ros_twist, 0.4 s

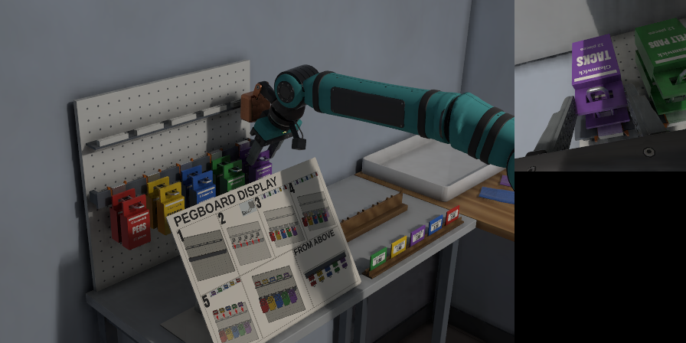R 821 162 1056, 50 8 -86, -15 99 0, 53. Camera -416 1041 1672, 75 -53 -40, -57 -82 0

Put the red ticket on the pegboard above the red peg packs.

twist: {linear: {x: -0.003, y: 0.000, z: 0.006}, angular: {x: 0.00, y: 0.00, z: 0.00}}
gripper: {position: 0.070}
